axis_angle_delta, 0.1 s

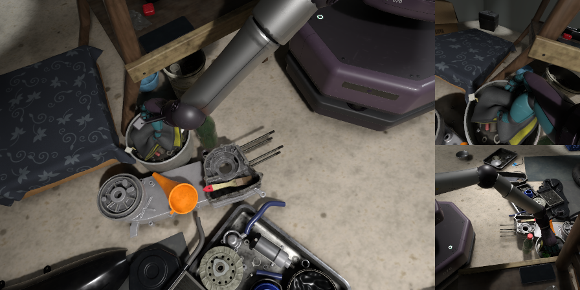R 538 -540 154, 27 -32 -91, -63 -77 8, 54, tips 15 12 124, 21 82 125, 4 82 125, -13 80 121, -28 83 109. Camera 801 -151 840, -37 -24 -90, -39 92 -9

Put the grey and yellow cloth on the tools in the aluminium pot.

position: 0.1 0.4 3.3; gripper: 6.1; thumb: 0.0 -0.4 0.1; index: 0.0 0.3 0.0; middle: 0.0 0.3 0.1; ring: 0.0 0.6 0.0; little: 0.1 0.2 0.0
